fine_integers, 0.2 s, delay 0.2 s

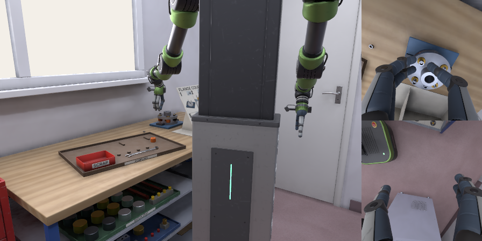R 600 -220 45, 0 0 -100, 100 0 0, 126, tips 0 -75 146, 12 74 147, -12 74 147. L 631 614 115, -2 5 -100, 100 -6 -2, 21, tips 0 20 146, 12 -19 146, -12 -18 147. Base. Camera -929 -129 436, 91 35 -23, 35 -94 -1
60004,-22027,4479,-22208,-22207,42,12610,0,-7487,14558,1152,7363,14674,-1151,7363,14674,63122,61425,11524,-22509,-21203,-338,2134,0,1978,14571,1151,-1891,14647,-1151,-1839,14658,0,0,0

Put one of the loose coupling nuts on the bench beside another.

60017,-22046,4475,-22201,-22201,35,12610,0,-7483,14560,1151,7361,14675,-1152,7361,14675,63136,61264,10539,-23828,-18991,-751,2176,0,2007,14579,1151,-1928,14658,-1151,-1877,14669,15,-1,-4
